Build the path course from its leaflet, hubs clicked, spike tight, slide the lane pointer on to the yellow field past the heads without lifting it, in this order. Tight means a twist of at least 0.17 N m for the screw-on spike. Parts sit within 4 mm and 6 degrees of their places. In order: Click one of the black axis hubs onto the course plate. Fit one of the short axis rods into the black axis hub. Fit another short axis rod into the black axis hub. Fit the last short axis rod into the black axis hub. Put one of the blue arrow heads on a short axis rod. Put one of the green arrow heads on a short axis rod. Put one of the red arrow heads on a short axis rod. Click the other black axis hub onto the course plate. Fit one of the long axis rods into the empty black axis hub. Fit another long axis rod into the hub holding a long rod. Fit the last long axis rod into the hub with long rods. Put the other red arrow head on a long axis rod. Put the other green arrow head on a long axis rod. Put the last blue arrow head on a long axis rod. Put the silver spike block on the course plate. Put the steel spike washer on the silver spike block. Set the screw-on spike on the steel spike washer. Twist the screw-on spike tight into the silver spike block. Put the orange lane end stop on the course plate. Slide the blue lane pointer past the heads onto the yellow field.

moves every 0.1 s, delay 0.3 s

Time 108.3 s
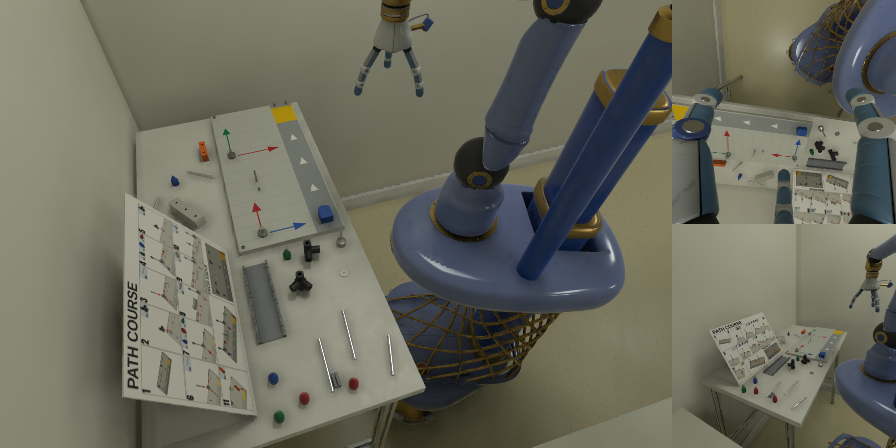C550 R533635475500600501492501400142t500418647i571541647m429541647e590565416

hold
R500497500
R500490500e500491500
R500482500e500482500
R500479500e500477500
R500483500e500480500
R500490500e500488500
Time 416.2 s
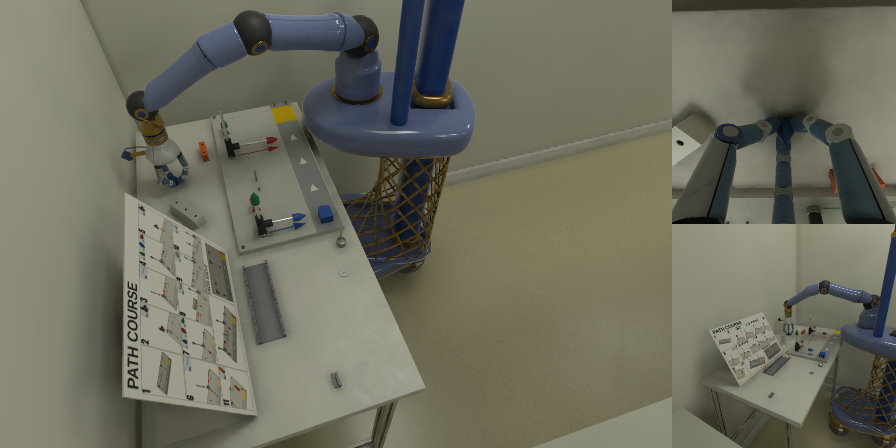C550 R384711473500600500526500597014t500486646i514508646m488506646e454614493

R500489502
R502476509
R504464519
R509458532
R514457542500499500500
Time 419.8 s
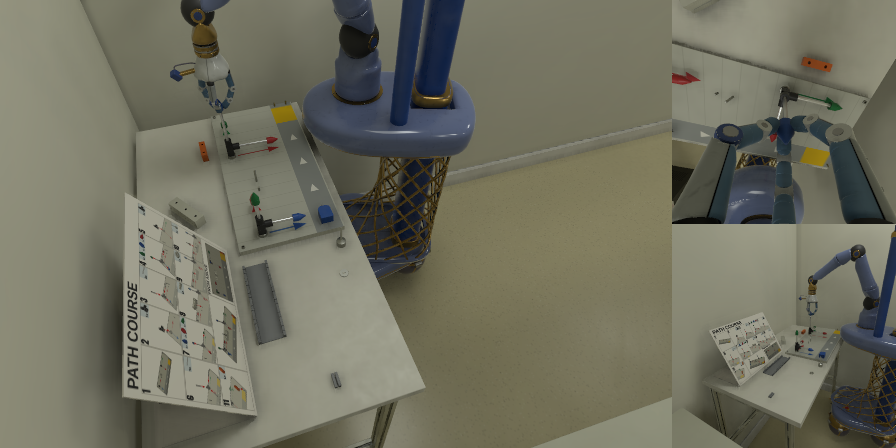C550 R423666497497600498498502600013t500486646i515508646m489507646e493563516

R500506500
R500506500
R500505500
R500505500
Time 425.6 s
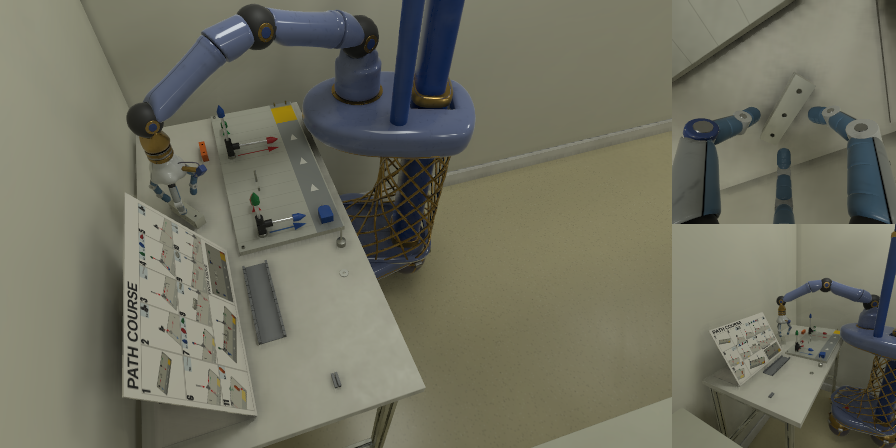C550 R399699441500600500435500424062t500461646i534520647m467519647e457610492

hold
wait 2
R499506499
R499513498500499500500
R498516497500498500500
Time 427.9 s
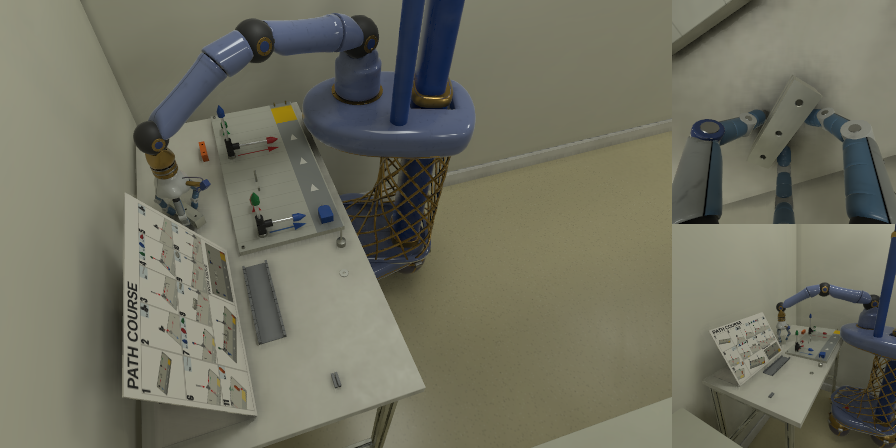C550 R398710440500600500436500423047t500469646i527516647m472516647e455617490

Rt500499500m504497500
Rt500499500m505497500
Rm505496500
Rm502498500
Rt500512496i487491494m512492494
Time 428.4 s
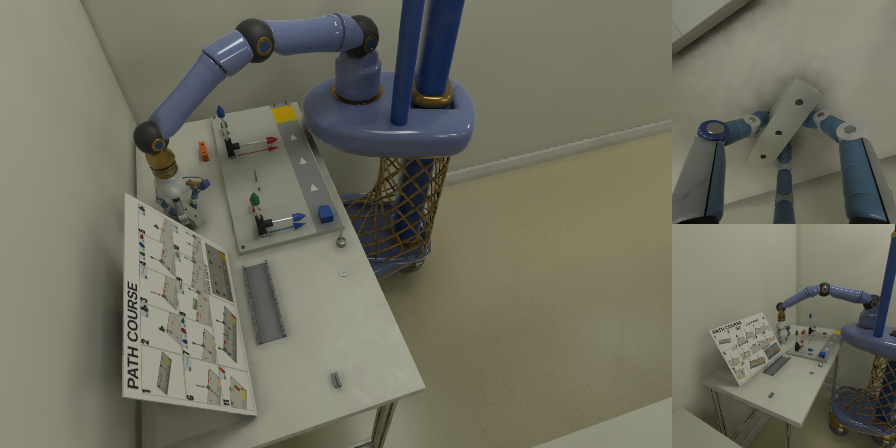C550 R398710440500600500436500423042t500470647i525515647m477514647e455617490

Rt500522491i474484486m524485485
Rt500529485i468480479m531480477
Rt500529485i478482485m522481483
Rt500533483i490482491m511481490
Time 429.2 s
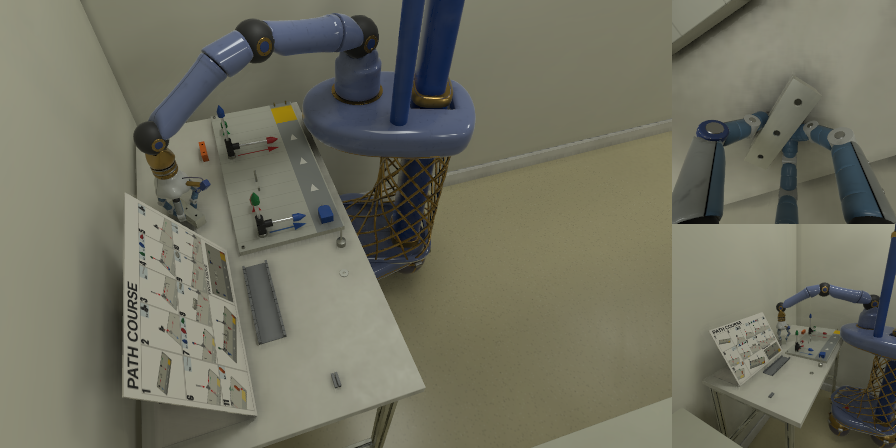C550 R398710440500600500436500423020t500472646i506512641m495512641e455617490

Rt500531484i495479491m506477490
R500497500
R500493501i496479492m504477491
R505485504500501500500i497478492m503476491
R513475509500503500500
R524470517500507500500t500532483i499478493m502476492
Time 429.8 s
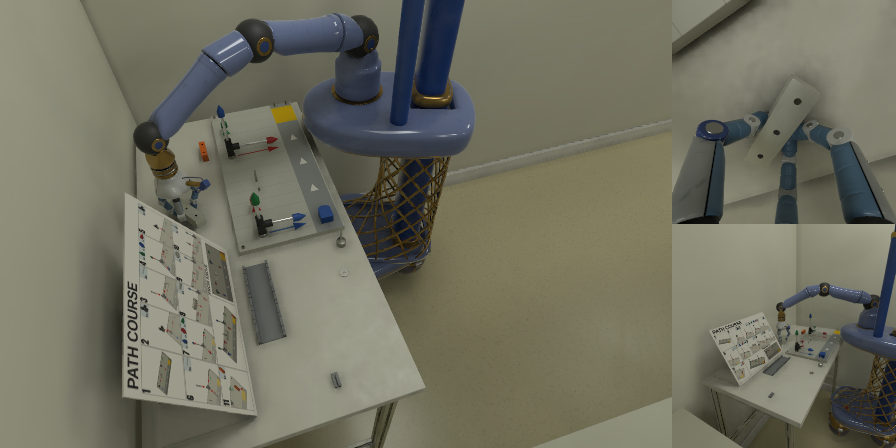C550 R398709439500600500436500423020t500471646i507511641m494511641e455617490

R537473526501512499500m501476492
R546478533502517498500i500478494m500476493
R549481535502520498500
R550482535501522497500i501478494m499476493
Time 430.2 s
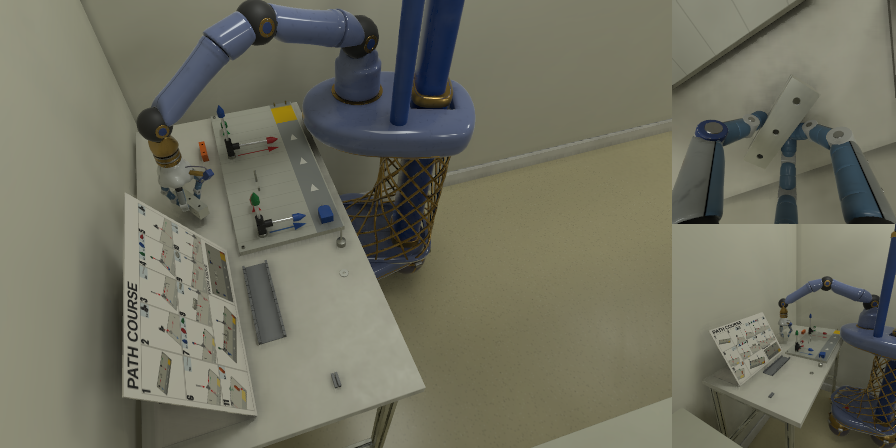C550 R405700444500600499431499428020t500471646i507510641m494510641e462598495

R549483534502523497500e535461516
R547486533502521497500
R544492530502518498500
R532499522502513498500
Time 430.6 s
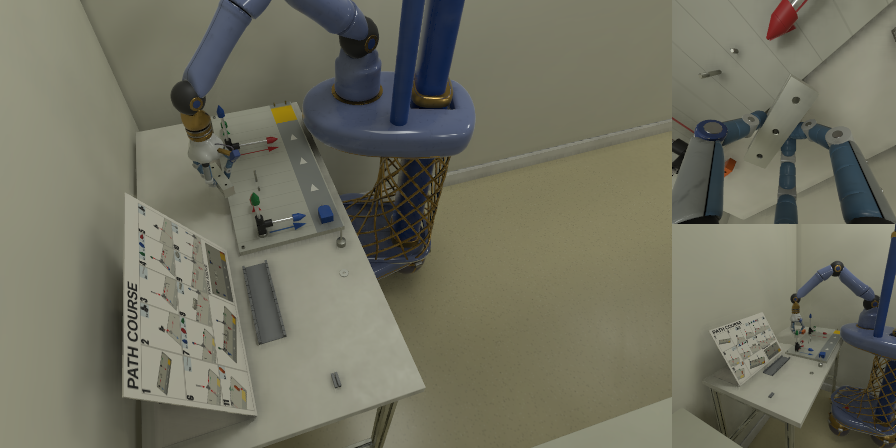C550 R426692458502600500413501451019t500470647i507509642m494509642e476579502

R516505511
R503508503501502499500
R500505500t500534482
R500501500
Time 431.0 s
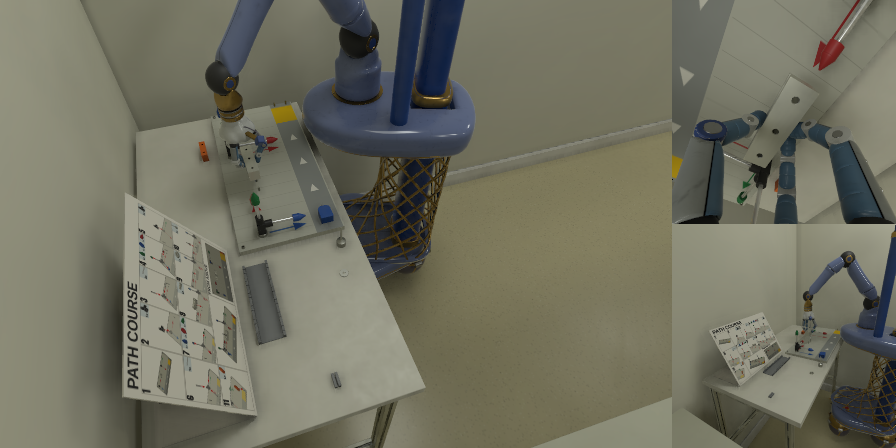C550 R442690469504600501404504472020t500470647i507509642m494509642e484571506

hold
R500500500
hold
hold
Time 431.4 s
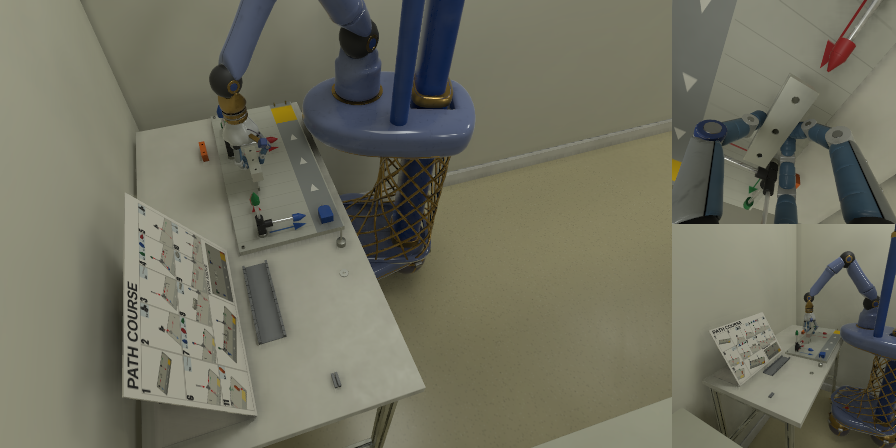C550 R442692469504600501404504472020t500470647i507509642m494509642e483572505

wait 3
R499500501500500499500t500535481i502479494m499477493
R498501502498500497500
R498503502498500496500
R499504502
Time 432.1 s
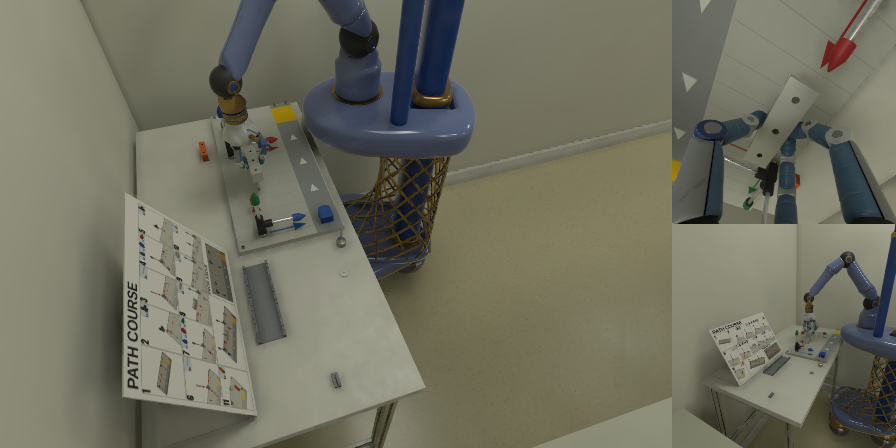C550 R442693469504600501404504472020t500470647i508509642m494509642e483572505

R500504500
R500504500
R500504500
R500505501
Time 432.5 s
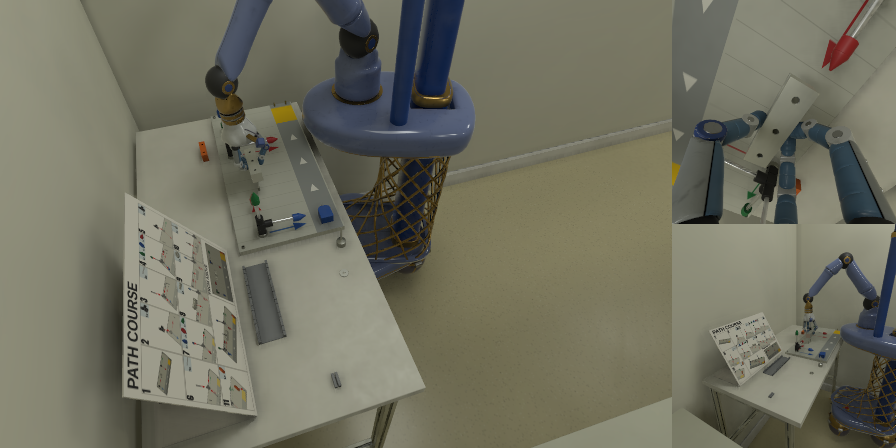C550 R441694469508600499404507472020t500470647i508509642m494509642e480574506

R500505500
R501506500
R501505500
R501505500
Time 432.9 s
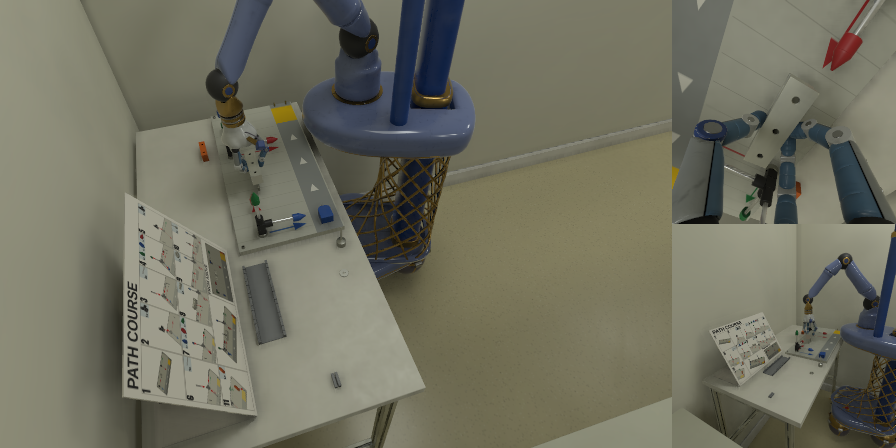C550 R441696470508600499404507472020t500470646i508509642m494510642e479575505

R501505500
R501505500
R501505500
R501504500
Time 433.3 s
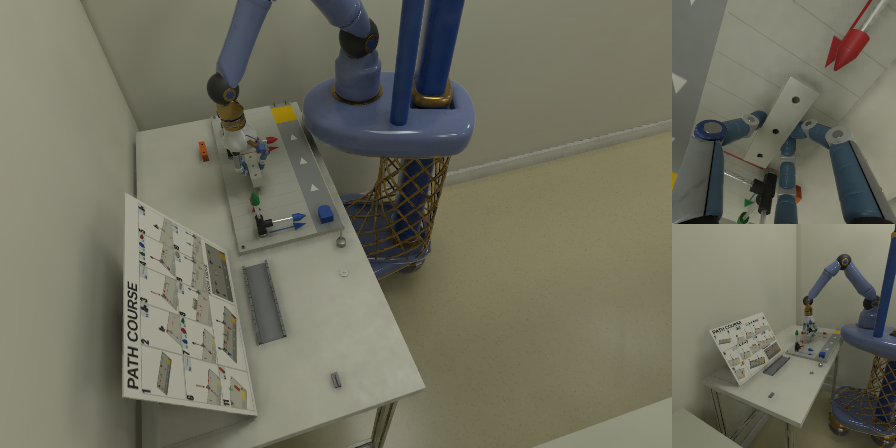C550 R441699469508600499404507472020t500470646i508509642m494510642e478576504

R501505500
R501505500
R501505500
R501505500
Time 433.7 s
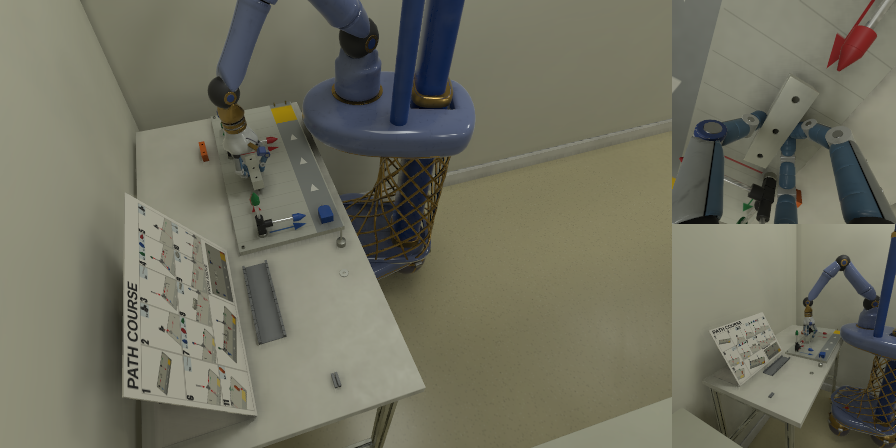C550 R441701469508600499404507472020t500470646i508509642m494510642e477577503

R501506500
R501506500
R501506500
R501505500
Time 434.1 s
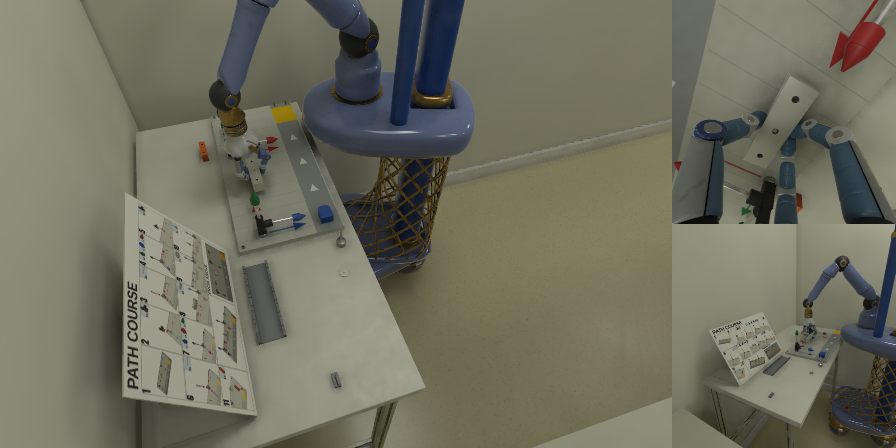C550 R441703469507600499404507472020t500470646i508509642m494509642e476578503

R501505500
hold
hold
hold
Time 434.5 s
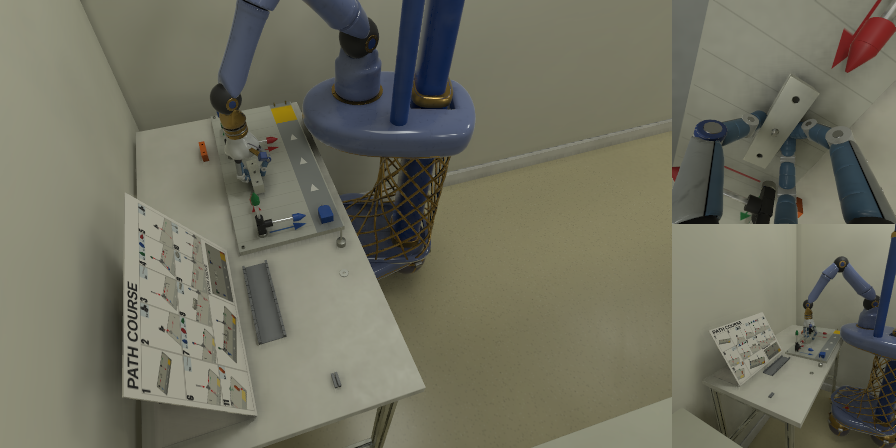C550 R441705469507600499404507472020t500470646i508509642m494509642e475579502

R500499500500500500500
hold
hold
hold
R500500500t500522491i500488497m500487496
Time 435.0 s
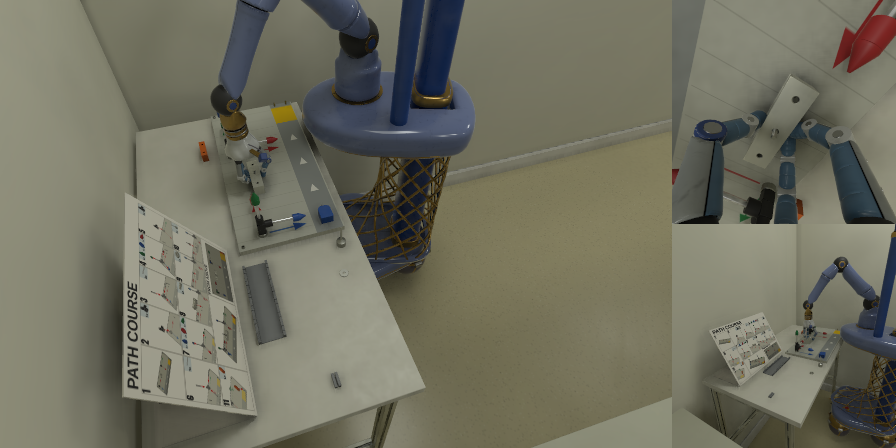C550 R441706469507600499404506472020t500470646i508509642m494509642e475579502

Rt500504499i500498500m500498500
Rt500499500i501500500m499500500
Rt500499500i502501500m498501500
Rt500499499i502501500
Rt500499499i503501500m497501500
Rt500494499i513505502m487505502
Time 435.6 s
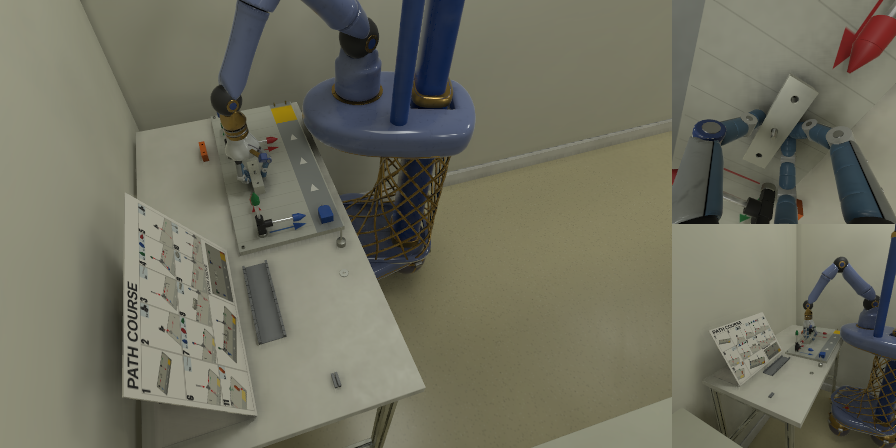C550 R441706469507600499404507472024t500467647i509511642m493511642e475579502

Rt500488500i521508504m476509504
Rt500492501i519507504m479507504
Rt500498500i513504502
Rt500503500i506502501
Rt500504500m497501500
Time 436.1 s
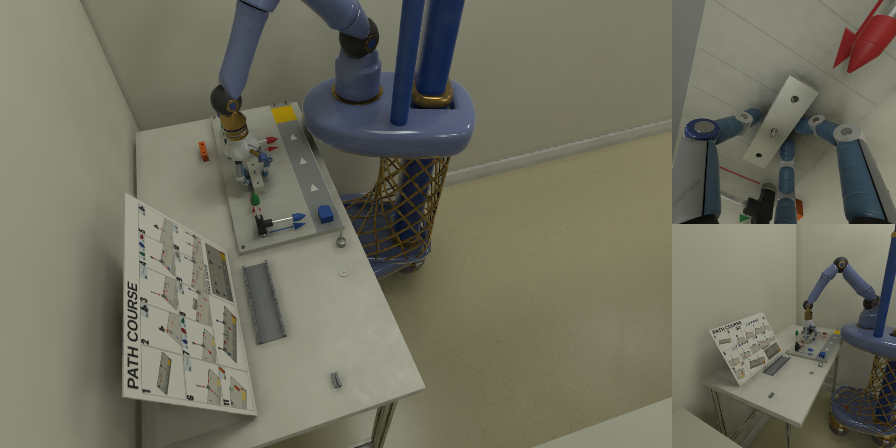C550 R441706469507600499404507472050t500458646i523516645m477516645e475579502

R500499500t500503500
R500498500t500502500i501500500
R500494500
R500488500
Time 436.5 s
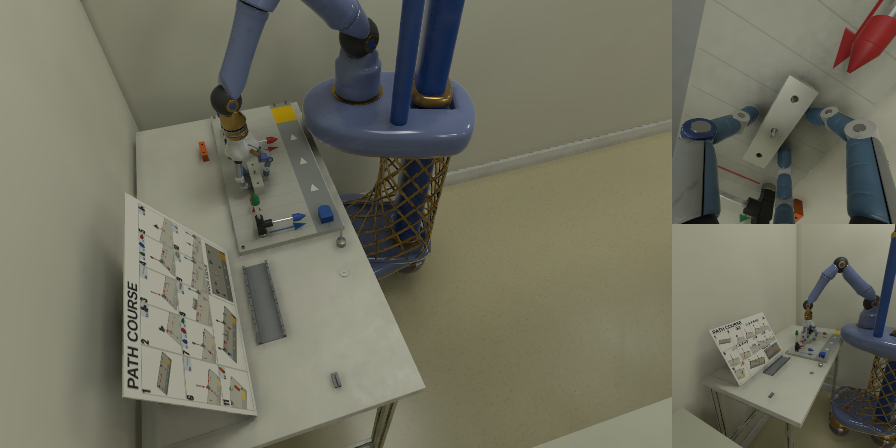C550 R441706469507600499404507472060t500460647i532519646m468519646e475579502

R500484500
R499484500
R499487500
hold
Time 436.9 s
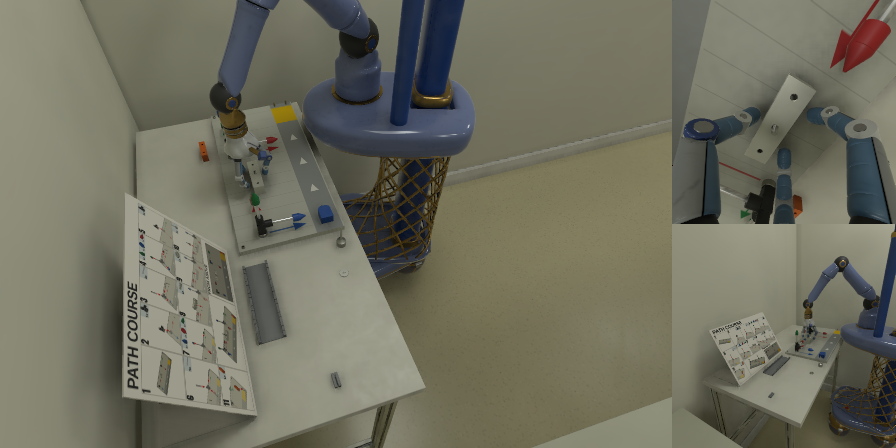C550 R441702469507600499404507472060t500461647i533519646m467519646e477577503

hold
hold
Rt500499501i501501501m499500501
Rt500490503i509505503m491505503
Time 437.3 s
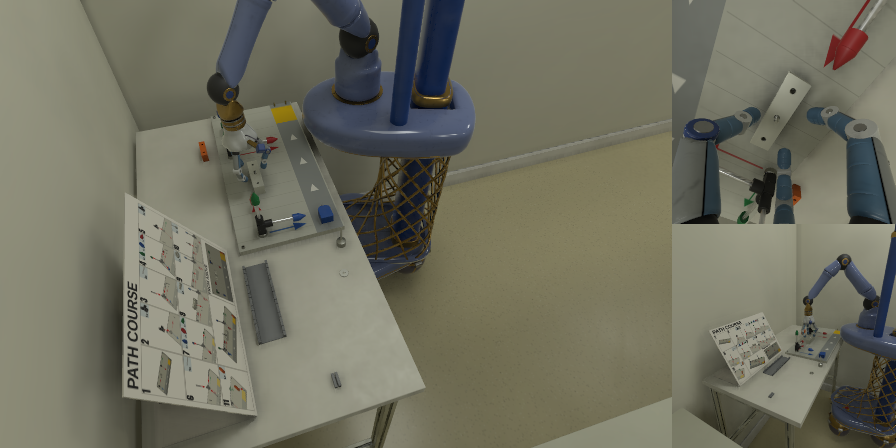C550 R441698469507600499404507472060t500461647i533519646m467519646e478575504

Rt500479504i522513504m478512504
Rt500467501i532518501m469518501
Rt500470498i529517497m471516497
Rt500480497m482510496
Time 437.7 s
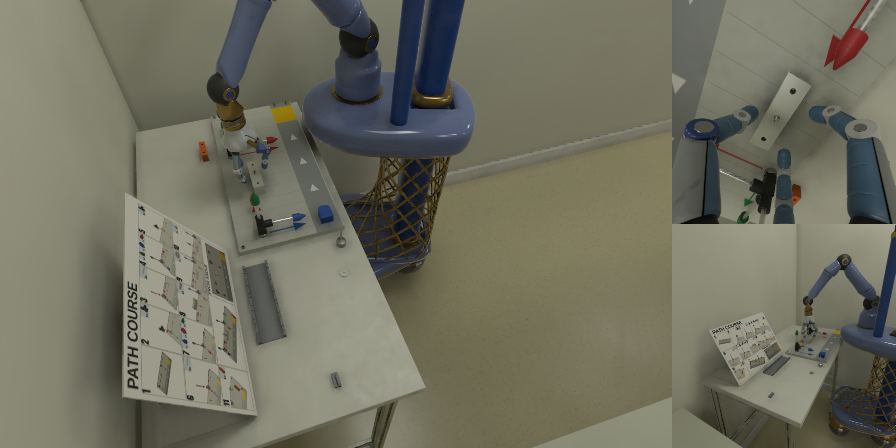C550 R441698469507600499404507472081t500451650i542524650m458525650e478575504

Rt500488497
hold
Rt500497499
R501499499t500510500i497498500m503498500
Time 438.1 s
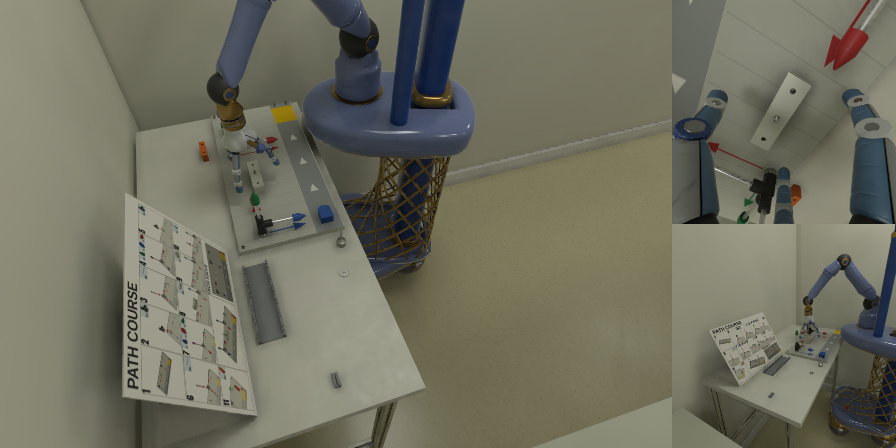C550 R441698469507600499404507472142t500420648i570541647m430540647e478575504

R503497497500499500500t500513500i492495500m508495500
R508493491500498500500t500511500i491494500m510495500
R517487480500496500500t500508499i491495499m509495499
R525482469500494500500t500506499i491495499m509495499
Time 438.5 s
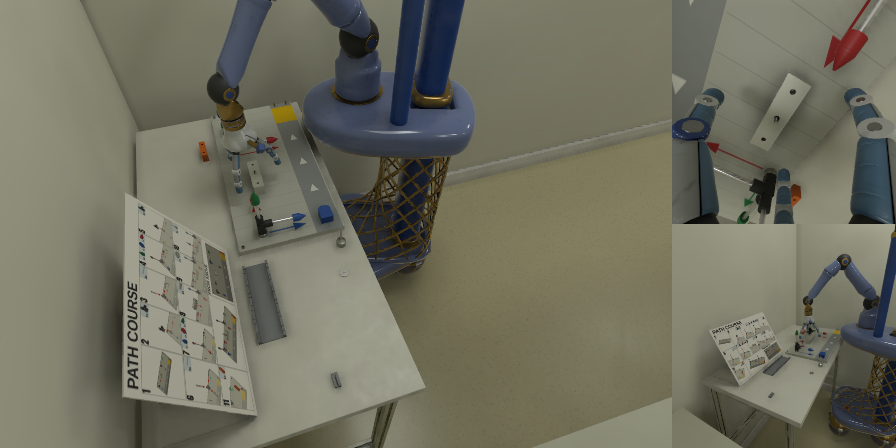C550 R441698469507600499404507472136t500426647i567539647m433538647e479575504

R531479461499491501500t500505500i491495500m509495500
R535480458499489501500t500505500i490494500m510494500
R537483456499488501500t500506500i490494500m511494500
R538487455499487501500t500507500i490494500m510494500
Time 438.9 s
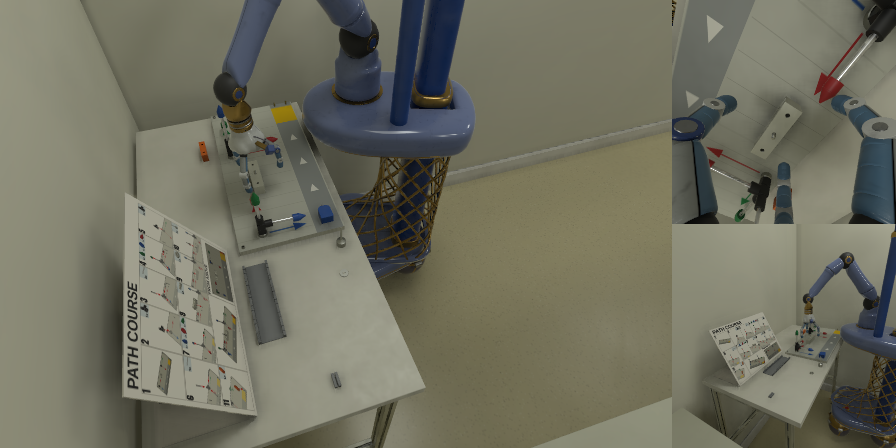C550 R450691457507600499407506464111t500435647i555532647m445532647e485573502

R538490454499486501500t500508500i490494500m510494500
R538494454499486501500t500508500i490494496m510494495
R539498454499486501500t500508500i490494492m510494492
R538502454499485501500t500508500i490494488m510494488
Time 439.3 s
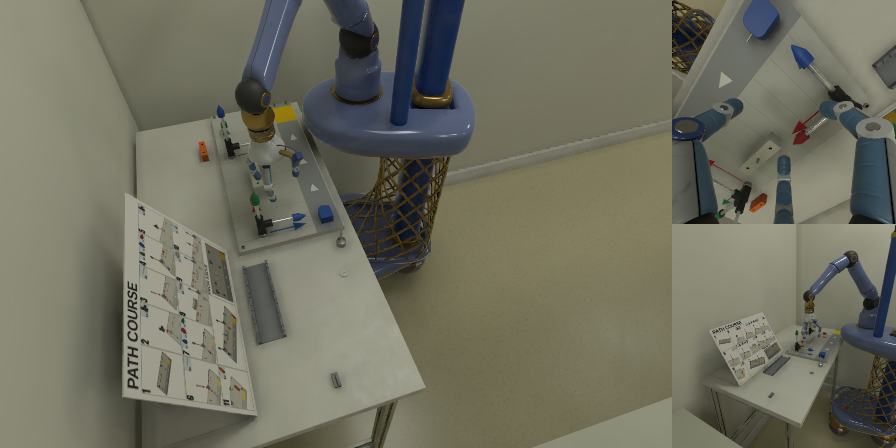C550 R466685438505600500415504447088t500443647i543525647m457525647e492573496

R538505454499485501500t500510497i489494489m511494490
R538509455499486502500t500512492i490494493m510494494
R538515456499487502500t500512489i496498497m503498497
R536521457499487501500t500512489i496498499m503498499
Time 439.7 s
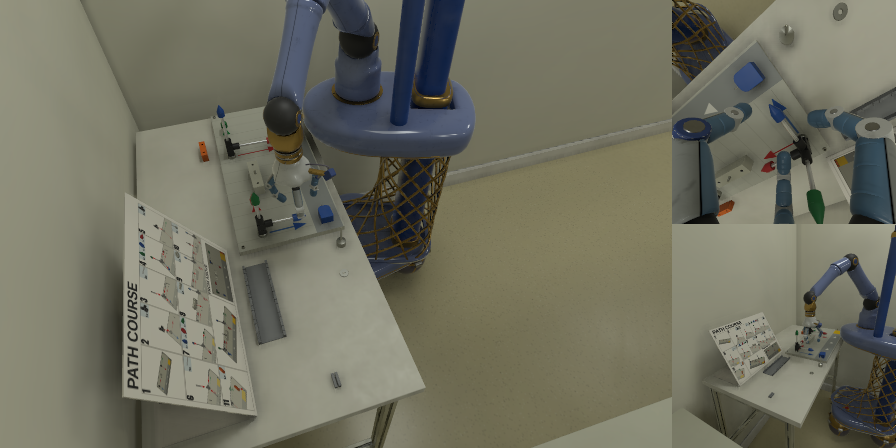C550 R482685418503600500429503430059t500454646i529517635m471516635e497580485

R533528459499488501500t500510493m502499500
R530533463499490501500t500508497
R526536469499492501500t500500502m502499499
R519534478499494500500t500496503i495497499m505497498
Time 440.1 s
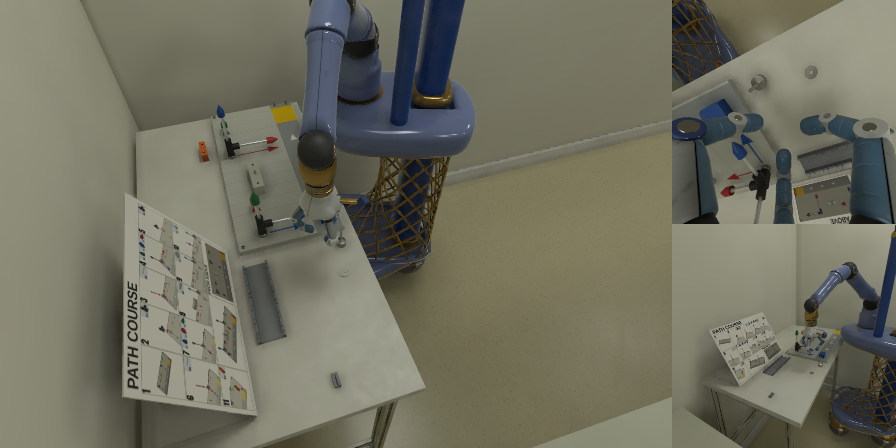C550 R496694400501600501443502418040t500470633i523513632m477513632e503593471

R509525489498496500500t500496500i500500501m501500500
R502515497t500504498
R499506500i502501501m498501501
hold
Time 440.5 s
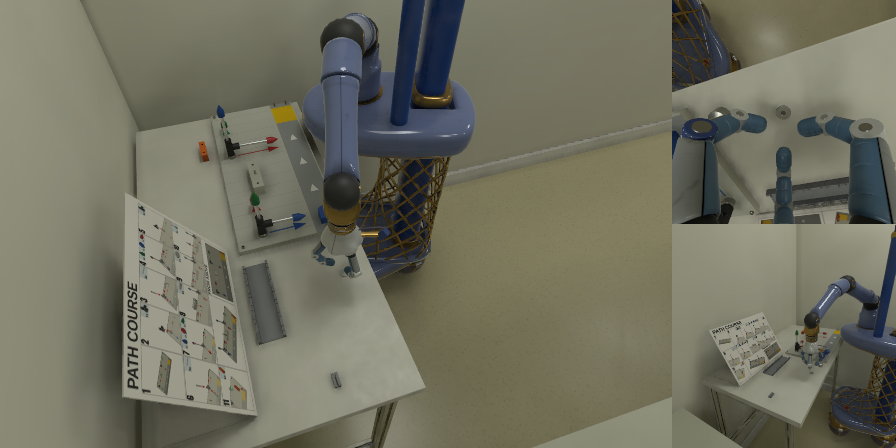C550 R505707390501600501450501413035t500469635i520512632m480511632e506608462

hold
R500500500
hold
hold
hold
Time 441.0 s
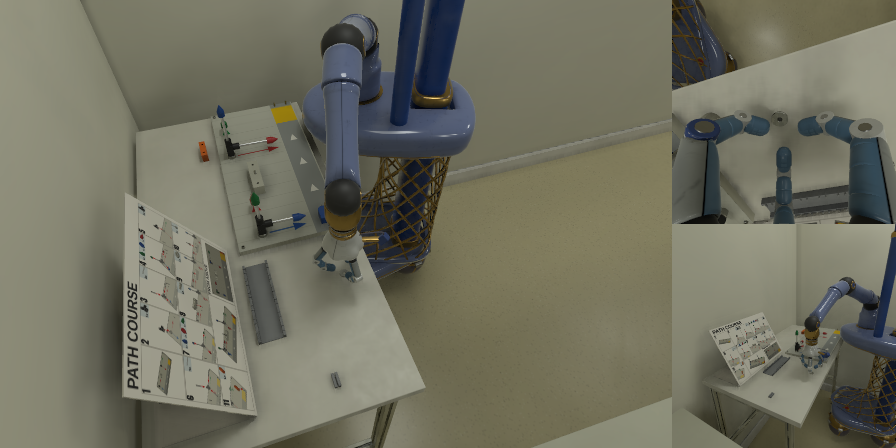C550 R505709390500600500451500413034t500474633i522513633m478512632e506608462

R500500501
R500502502
R501504502
R501505502
R501506501
R501505501
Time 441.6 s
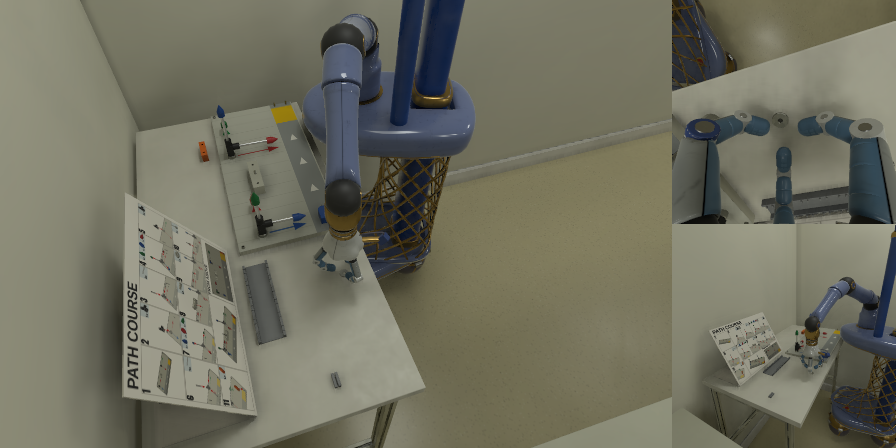C550 R505710390500600500451500413034t500474633i522513633m478512632e506608462

R501505501
R500505501501500501500
R500505501
R501505501500500500500
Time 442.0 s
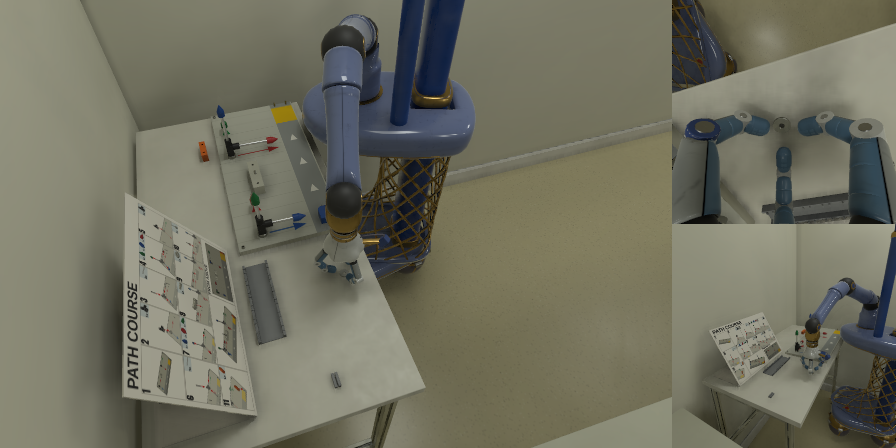C550 R505712391500600500451500413034t500474633i522513633m478512632e507609462

R501505501
R500505501
R500505501
R500506501
